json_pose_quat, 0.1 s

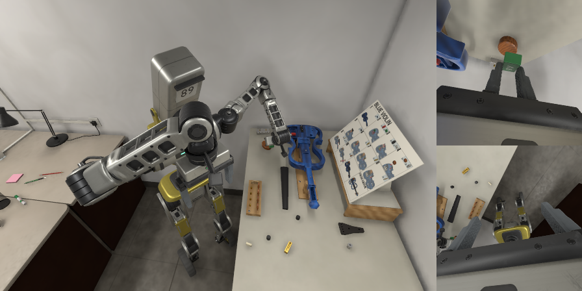R 396 -73 495, 0 0 -100, 0 -100 0, 110. L 55 509 103, -62 30 -73, -45 -90 1, 25. Base. Camera 704 -205 931, -65 37 -66, 56 83 -9
{"right": {"position": [0.396, -0.073, 0.495], "rotation": [0.000, 1.000, 0.000, 0.000], "gripper": 0.110}, "left": {"position": [0.055, 0.509, 0.103], "rotation": [0.082, -0.905, 0.214, 0.359], "gripper": 0.025}, "base": [0.000, 0.000, 0.000]}

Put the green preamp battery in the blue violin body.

{"right": {"position": [0.397, -0.073, 0.495]}, "left": {"position": [0.055, 0.566, 0.124], "rotation": [0.101, -0.894, 0.256, 0.354], "gripper": 0.000}}
